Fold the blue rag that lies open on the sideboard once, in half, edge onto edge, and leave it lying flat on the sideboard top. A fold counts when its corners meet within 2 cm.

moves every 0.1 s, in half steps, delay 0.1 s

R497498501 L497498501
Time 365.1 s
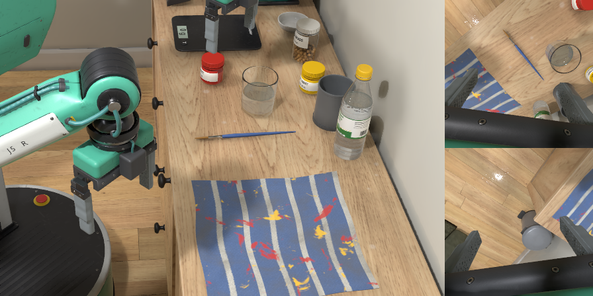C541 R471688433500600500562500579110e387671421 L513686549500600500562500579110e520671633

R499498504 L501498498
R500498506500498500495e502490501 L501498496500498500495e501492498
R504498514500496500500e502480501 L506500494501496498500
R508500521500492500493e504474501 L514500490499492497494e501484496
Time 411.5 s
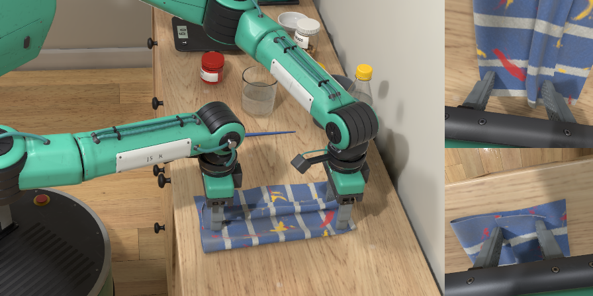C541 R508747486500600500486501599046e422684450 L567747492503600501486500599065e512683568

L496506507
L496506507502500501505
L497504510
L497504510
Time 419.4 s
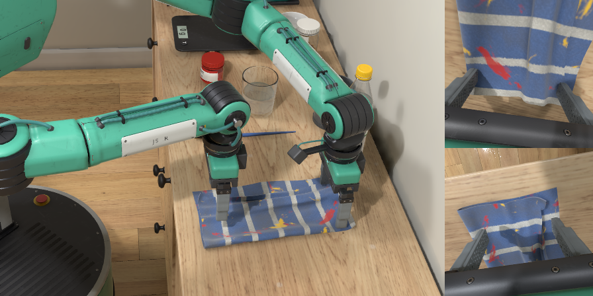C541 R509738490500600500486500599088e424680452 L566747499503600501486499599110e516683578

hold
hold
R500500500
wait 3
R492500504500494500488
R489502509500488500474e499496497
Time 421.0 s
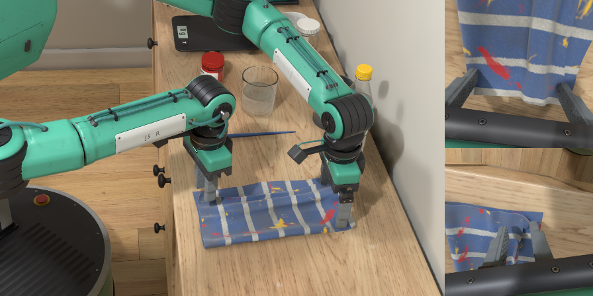C541 R503740496500600499453500588030e422680449 L566747499503600501486499599110e516683578

R493506508500490500500
R496512505500494500500
R497516503
R497516501
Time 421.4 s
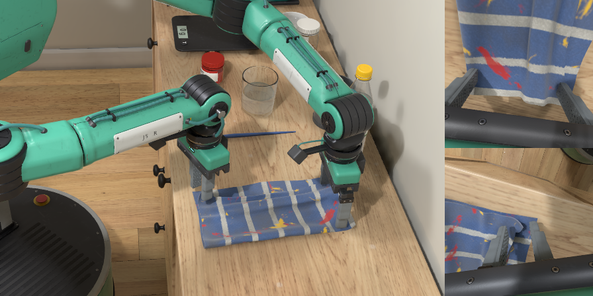C541 R501742498500600499446501584030e422681449 L566747499503600501486499599110e516683578

R497516501
R500514500
R500510500e503502505
R498508499
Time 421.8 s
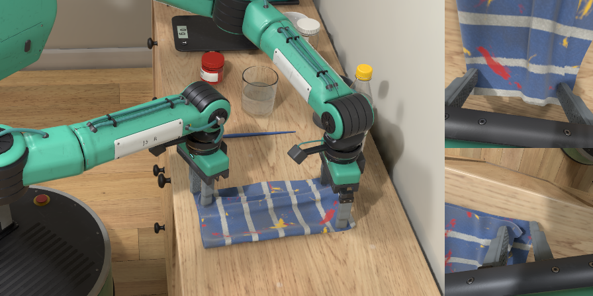C541 R501746498500600499445501584030e422683450 L566747499503600501486499599110e516683578

hold
hold
hold
hold
hold
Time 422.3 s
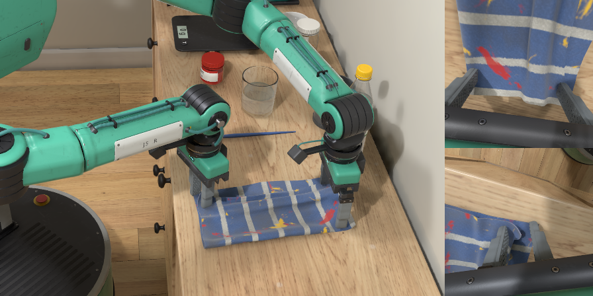C541 R501747498500600499445501584030e422683450 L566747499504600501486500599110e516682578

R500498500500500500494
R501498498500500500488
hold
R499498496500500500494
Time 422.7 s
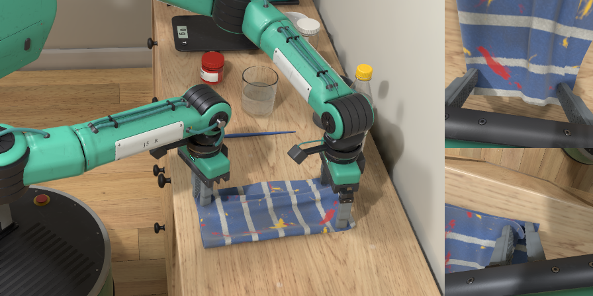C541 R502747498500600499445501584018e422683450 L566747499503600501486500599110e516682578

hold
R499498496
R499500497500500500496
hold
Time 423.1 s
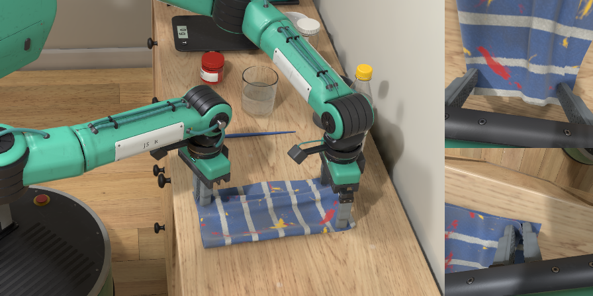C541 R502747497500600499445500584005e422683450 L566747499503600501486499599110e516682578

R498498499
R498498499500500500495
hold
hold
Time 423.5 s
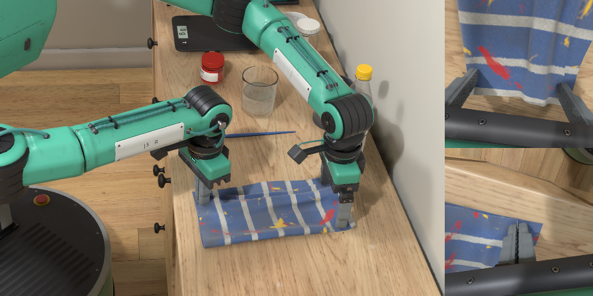C541 R502747497500600499445500584002e422683450 L566747499503600501486499599110e516682578

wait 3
R498498499499500497500
R498496499497500497500
R498492499493500496500
R499490502492500493500
R499490502488500492500
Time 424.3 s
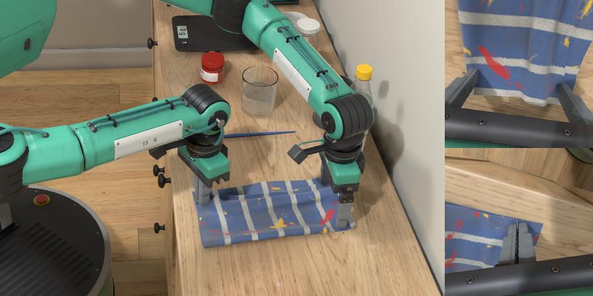C541 R502746497502600497445504584002e422682450 L566747499503600501486499599110e516682578

R498488499485500489500
R497486501483500488500
R495486503483500488500
R495486503483500488500
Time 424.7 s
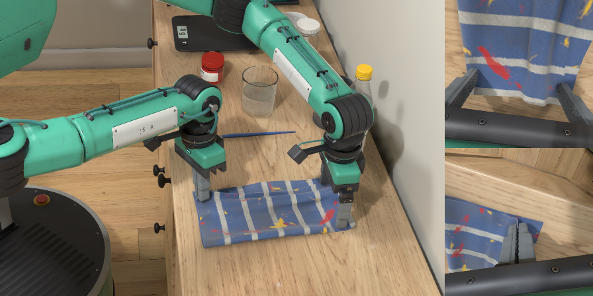C541 R502744497509599486446517583002e423679450 L566747499503600501486499599110e516682578

R496486501483500488500
R497486501482500490500
R497486501482500490500e509478511
R496488501486500491500 Le495508490
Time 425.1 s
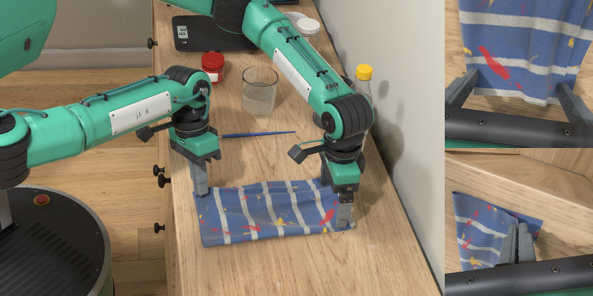C541 R501741498517595474448531580002e424675451 L566747499503600501486499599110e516682578

R495490503490500493500e505488506
R496494501491500495500
R498490499493500496500
R496498501
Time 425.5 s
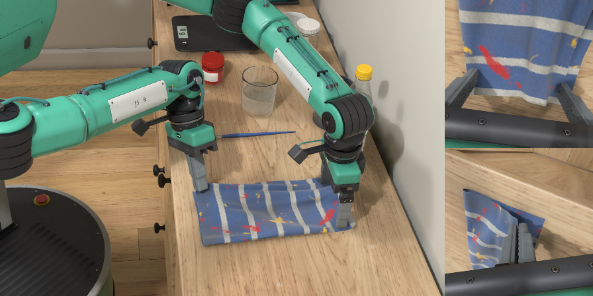C541 R501739498522591465450541576002e425672452 L566747499503600501486499599110e516682578

hold
hold
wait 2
R496500499
R496504501498500499500
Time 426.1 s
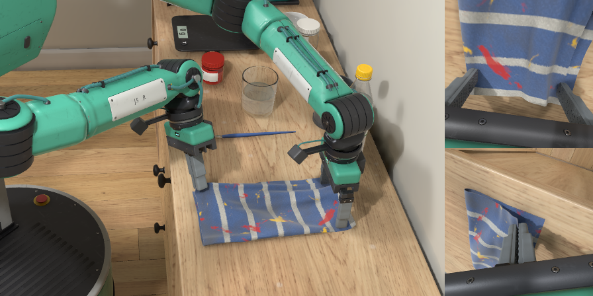C541 R501739498523590464451543576002e425671452 L566747499503600501486500599110e516682578

R495506503
R494506505497500497500
R494508505497500497500
R494510505497500497500
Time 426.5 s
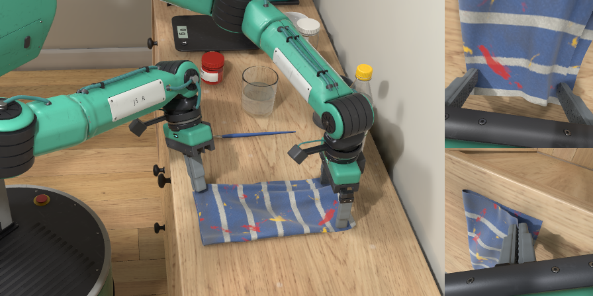C541 R500741499524590463451545575002e425672452 L566747499503600501486500599110e516682578

R494510505496500499500
R494510505496500499500
R494510505497500497500
R494510505497500497500
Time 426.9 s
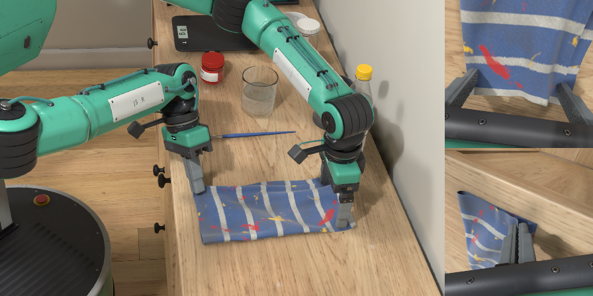C541 R500743500525588460452547574002e426673454 L566747499503600501486500599110e516682578

R494508505496500499500
R495506503496500499500
R496504501
R496504501
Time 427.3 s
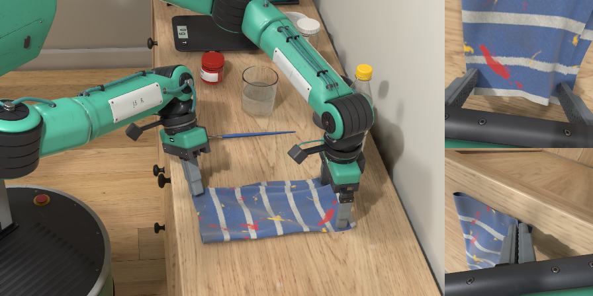C541 R499745501527587458453550573002e427674454 L566747499503600501486500599110e516682578

R496502501498500499500
hold
hold
hold
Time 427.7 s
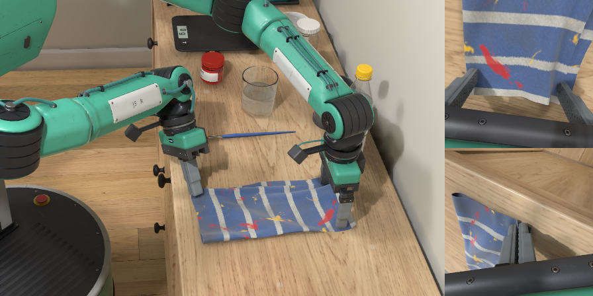C541 R499746501527586457453550572002e427675455 L566747499503600501486500599110e516682578

R497496501500500500514
R497496501500500500511
R497494501
R498494499500500500505
R497492501 L497502503
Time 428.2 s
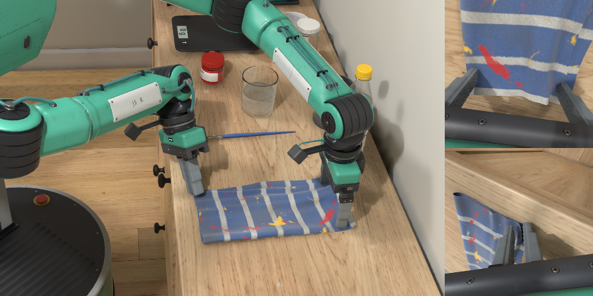C541 R499745501527586457453550572013e427674455 L566747499504600501486500599110e516682578

R496492501 L497498503
R495490503 L497492503
R494486505 L496486501
R493482508 L496476501500500500500
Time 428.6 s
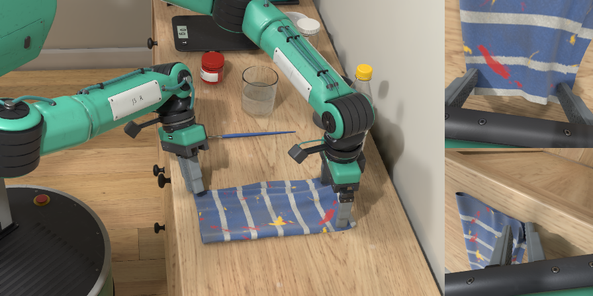C541 R499744501527586457453550572018e427673455 L566747499503600502486499599110e516682578

R491480510 L496472499
R491476510 L496470499
R490472512 L496468499
R490472512e501482503 L496468501
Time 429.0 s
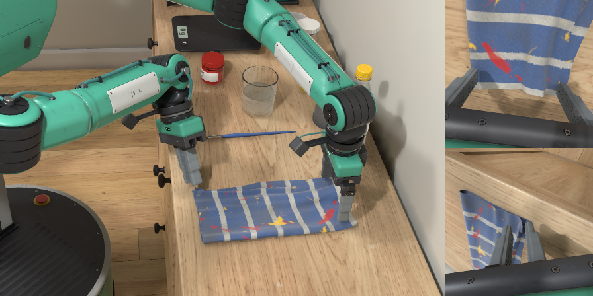C541 R497740503527586457453550572018e427672455 L566742499503600501486499599110e517679578

R489474513 L496470501e500494494
R493480510e501490503 L497478501
R494488506 L497488501
R497488501
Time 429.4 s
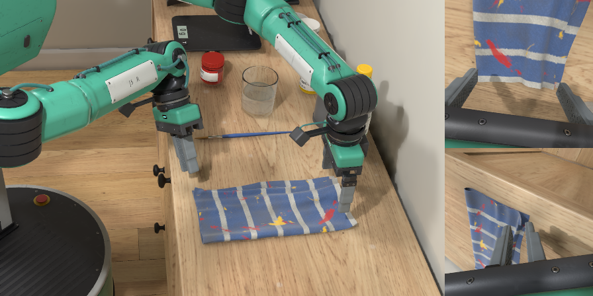C541 R496735506527586458452550572018e427669456 L566737499503600502486499599110e517677579

hold
hold
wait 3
R496496499
hold
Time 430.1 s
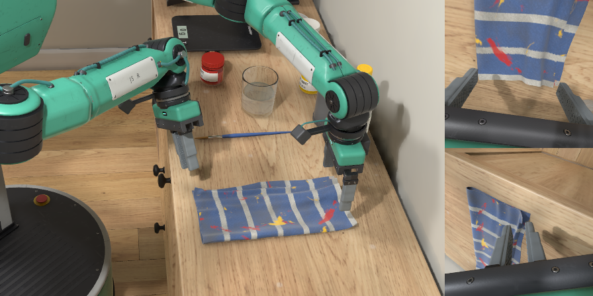C541 R496734506527586457453550572018e428668456 L566735499503600502486499599110e517676579

hold
hold
R499502497506500502482
R502504494511500506500
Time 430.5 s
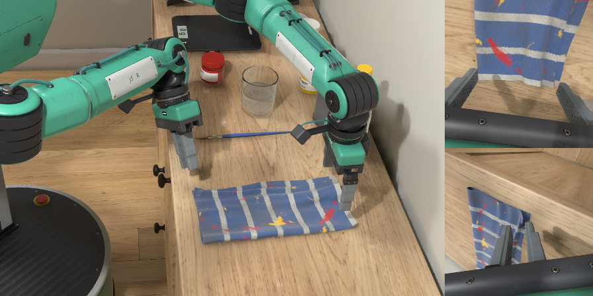C541 R496734506527587458452550572014e428668456 L566735499503600502486499599110e517676579

R503508490516500509500
R505510491519500512500
R505512491523500514500
R507512490527500515500
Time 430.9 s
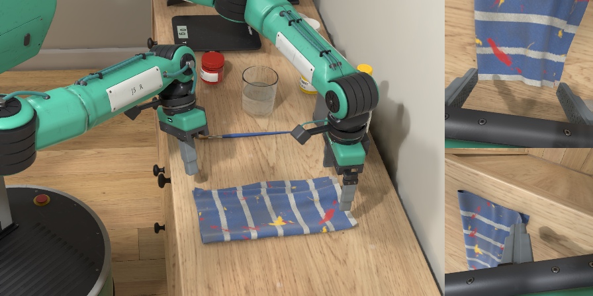C541 R497736504520593469449537578000e426671453 L566735499503600502486499599110e517676579

R506512487526500517500
R506510489524500516500
R505508491521500513500
R504506493516500509500
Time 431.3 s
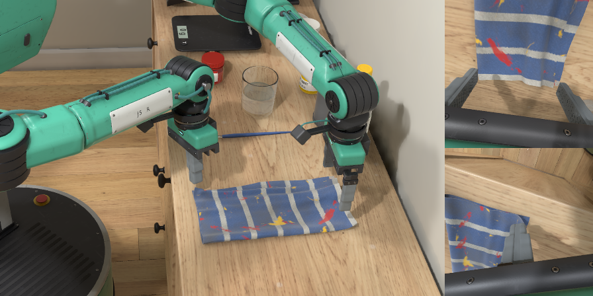C541 R499739502508599487446515583000e423676450 L566735499503600502486499599110e517676579

R502504494512500508500
R501504498508500507500
R498506499509500505500
R495512503511500506500
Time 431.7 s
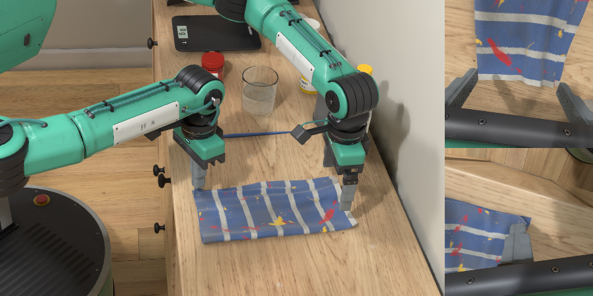C541 R500740501502600496446505584000e422679450 L566735499503600502486499599110e517676579

R495514503
R497514503
R494512505
R494512505
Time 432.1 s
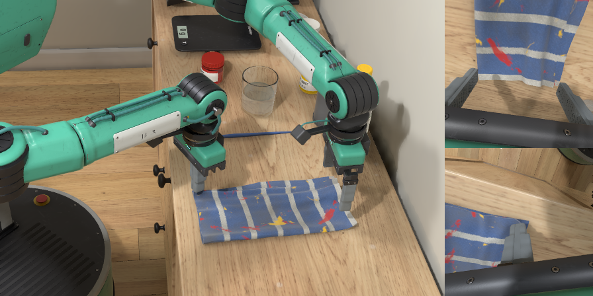C541 R499743502500600500446500584000e422682450 L566735499503600502486499599110e517676579

R494512505e501502503
R494510505
R494508505
R495506503
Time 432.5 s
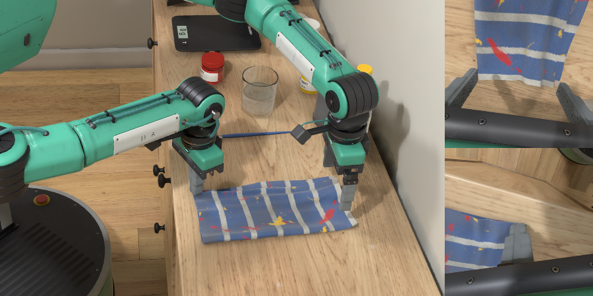C541 R499746503500600500446500584000e422682450 L566735499503600502486499599110e517676579

R497504501
R497504501
hold
hold
hold
